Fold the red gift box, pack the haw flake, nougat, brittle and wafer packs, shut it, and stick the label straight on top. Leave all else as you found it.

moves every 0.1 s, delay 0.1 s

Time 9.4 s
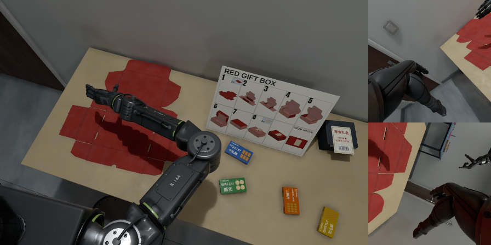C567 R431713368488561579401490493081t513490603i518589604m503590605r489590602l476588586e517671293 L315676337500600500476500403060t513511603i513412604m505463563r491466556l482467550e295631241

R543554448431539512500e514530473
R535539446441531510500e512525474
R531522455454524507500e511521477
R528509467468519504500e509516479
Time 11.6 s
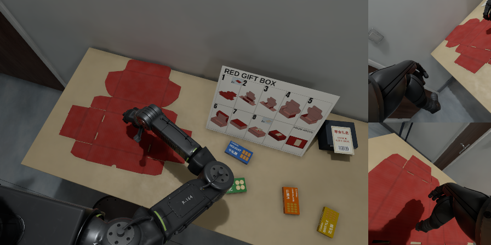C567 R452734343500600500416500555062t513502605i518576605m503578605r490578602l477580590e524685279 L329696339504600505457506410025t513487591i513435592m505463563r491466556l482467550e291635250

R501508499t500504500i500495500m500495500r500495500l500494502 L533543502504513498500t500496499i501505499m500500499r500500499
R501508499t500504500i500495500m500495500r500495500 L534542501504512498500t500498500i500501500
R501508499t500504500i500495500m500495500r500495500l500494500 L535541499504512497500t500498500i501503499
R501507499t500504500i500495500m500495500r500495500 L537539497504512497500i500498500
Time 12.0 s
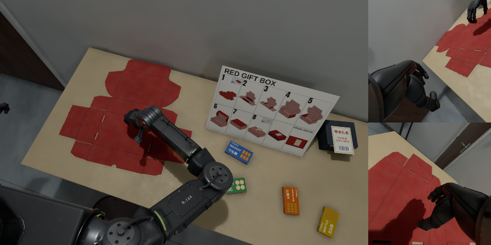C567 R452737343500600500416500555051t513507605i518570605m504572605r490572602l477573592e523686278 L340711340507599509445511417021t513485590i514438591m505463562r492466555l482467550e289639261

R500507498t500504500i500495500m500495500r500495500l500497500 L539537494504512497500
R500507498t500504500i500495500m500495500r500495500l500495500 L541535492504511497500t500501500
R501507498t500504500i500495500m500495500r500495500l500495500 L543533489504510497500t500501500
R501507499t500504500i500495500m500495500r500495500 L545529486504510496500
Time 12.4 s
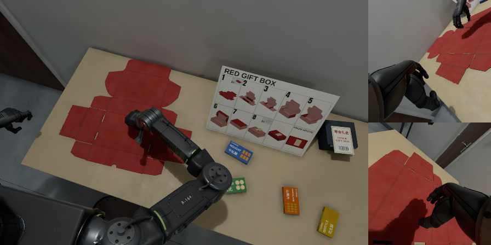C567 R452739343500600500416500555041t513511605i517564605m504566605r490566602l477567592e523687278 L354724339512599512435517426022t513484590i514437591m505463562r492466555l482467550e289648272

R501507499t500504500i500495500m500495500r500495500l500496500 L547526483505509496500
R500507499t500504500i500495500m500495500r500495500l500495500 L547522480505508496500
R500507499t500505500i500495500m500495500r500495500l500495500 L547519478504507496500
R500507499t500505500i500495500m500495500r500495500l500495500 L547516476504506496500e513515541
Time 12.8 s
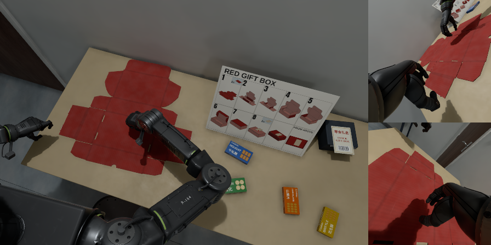C567 R452742343500600499416500555030t513516605i517558605m504560605r490560602l477562592e522689278 L369733334518597515428523434022t513485590i514437591m505463562r492466555l482467550e291656282

R501507499t500505500i500495500m500495500r500495500l500495500 L548513474504506495500e516517542
R501507499t500505500i500494500m500495500r500495500l500495500 L548512473504506495500e519522541
R501507499t500505500i500494500m500495500r500495500l500495500 L548510472504505495500
R500507498t500505500i500495500m500495500r500495500l500495500 L547510471503505495500
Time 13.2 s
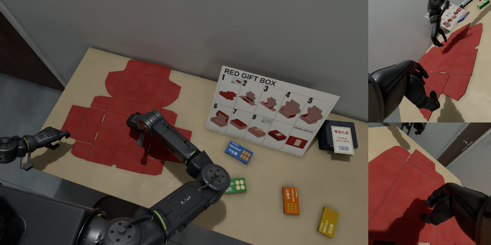C567 R453744343500600500416500555018t513521605i517551606m504553605r490553602l477556592e522690277 L386738326523596518425529441022t513485590i514437591m505463562r492466555l482467550e297663296

R500508498t500505500m500495500r500495500l500495500 L547510471504505495500
R500507499t500505500r500497500 L547509471504505495500
R500507499t500505500 L547509471503505495500
R501506499t500504499i500498499 L544509474503505496500e537536526
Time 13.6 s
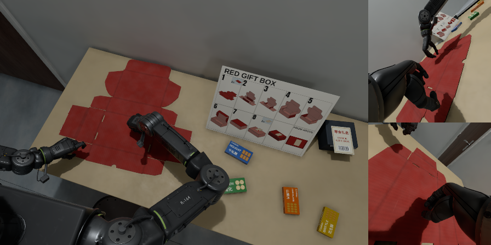C567 R452747343500600500416500555008t513527605i517547606m504548605r490548602l476550592e521691277 L402741316530593521424536446022t513485590i514437591m505463562r492466555l482467550e307675308

R501506499t499501500i500500499 L539509477503504496500e536532521
R501504499t499502500i500501500 L531508481502503497500
R500503498 L523506485502503497500
R500502498 L514503490
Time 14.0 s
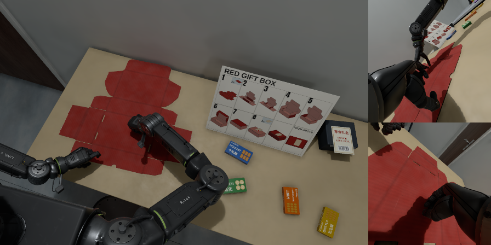C567 R453749343500600500416500555005t512530605i517547605m504548605r490548602l476550592e521691277 L415744309535591522423541451022t513485590i514437591m505463562r492466555l482467550e318685313

L507501494
hold
L501500499
hold
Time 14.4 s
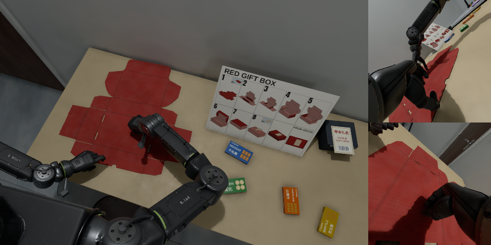C567 R453750343500600500416500555004t512531605i517548605m504548605r490548602l476550592e521692277 L418745307536591522423542452022t513485590i514437591m505463562r492466555l482467550e319687314

hold
hold
hold
R500499499
L499499498
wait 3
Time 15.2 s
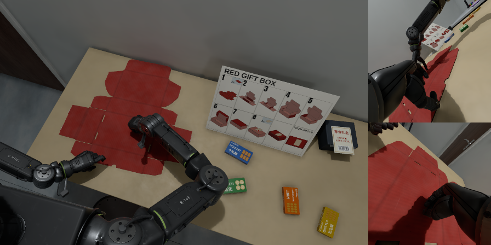C567 R453750343500600500416500555004t512531605i517548605m504548605r490548602l476550592e521691277 L418745307536591522423542452022t513485590i514437591m505463562r492466555l482467550e319687314

hold
R500502499
R500506499
R499508498
R499506499
R499504499
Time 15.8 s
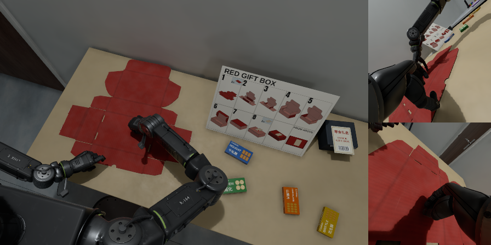C567 R453752342500600499416500555004t512531605i517548605m504548605r490548602l476550592e520692277 L418745307536591522423542452022t513485590i514437591m505463562r492466555l482467550e319687314

R500503499
R500503499
R500503499
R500504499
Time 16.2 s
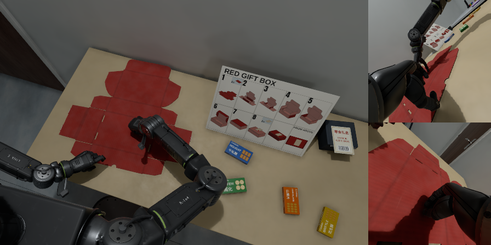C567 R453752342500600500416500555004t512531605i517548605m504548605r490548602l476550592e520693277 L418745307536591522423542452022t513485590i514437591m505463562r492466555l482467550e319687314

R500503499
Ri500499500
Rt501500500
R500502499
Rt501500500
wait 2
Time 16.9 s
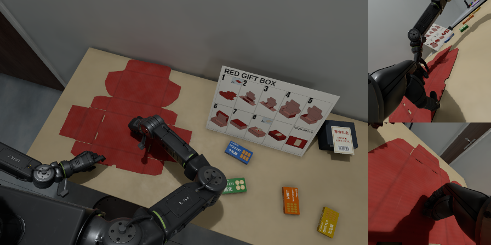C567 R452753343500600500416500555004t512531605i517548605m504548605r490548602l476550592e520693277 L418745307536591522423542452022t513485590i514437591m505463562r492466555l482467550e319687314

hold
L501502500499500502500
L502504501497500505500
Ri501500500 L504508502495500508500
L505510502494500510500
L506512502493500511500
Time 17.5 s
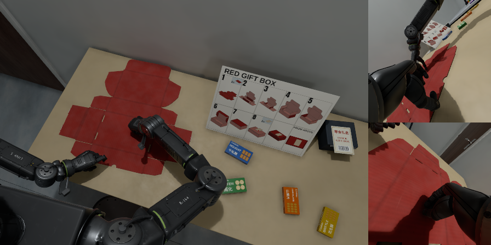C567 R452753343500600500416500555004t513531604i518547605m504548605r490548602l476550592e520693277 L418747308529594518420534451022t513485590i514437591m505463562r492466555l482467550e322686316

L506512502493500512500
L505511502494500511500
Ri499500500 L504509502495500510500e520495516
L503507502496500508500
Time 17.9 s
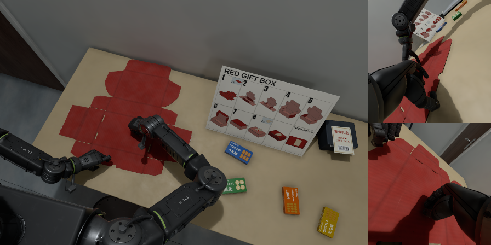C567 R453753343500600500416500555004t513531604i518547605m504548605r490548602l476550592e520693277 L420752308517598511417520448022t513485590i514437591m505463562r492466555l482467550e329686321

L503505501496500506500
L502503501
hold
hold
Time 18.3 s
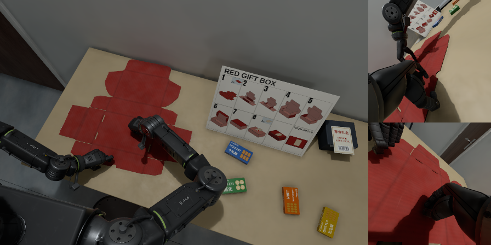C567 R453753342500600500416500555004t512531604i517547605m504548605r490548602l476550592e520693277 L420753309512599507416514448022t513485590i514437591m505463562r492466555l482467550e332685324

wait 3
L500501499
hold
Ri500501500
L500501500
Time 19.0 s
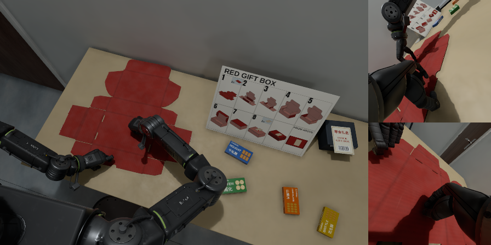C567 R453753342500600500416500555004t512531604i517547605m504548605r490548602l476550592e520693277 L421753309512599507416514448022t513485590i514437591m505463562r492466555l482467550e332685324

hold
Rt501499500
R500502499 L500501499
hold
